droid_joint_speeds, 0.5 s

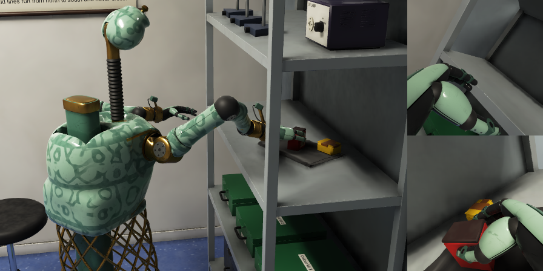R joints 162 46 -3 115 32 57 19, 481 -415 54, 93 -4 -37, -5 -100 -1, 35, tips 13 15 104, 18 62 105, 3 63 105. L joints 92 54 81 113 1 23 -6, 499 51 36, 29 -94 -18, -96 -29 0, 69, tips 12 2 105, 17 -80 106, 3 -80 105. Torso joints 565. Camera -1054 -1148 665, 76 55 -34, 59 -81 -1

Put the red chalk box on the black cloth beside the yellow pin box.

[0.00, 0.00, 0.00, 0.00, 0.00, 0.00, 0.00, 0.45, -0.003, -0.047, 0.007, 0.001, 0.035, 0.006, 0.000, 0.026, 0.004, 0.00, 0.00, 0.00, 0.00, 0.00, 0.00, 0.00, 0.14, 0.000, 0.000, 0.000, 0.000, 0.000, 0.000, 0.000, 0.000, 0.000, 0.000]
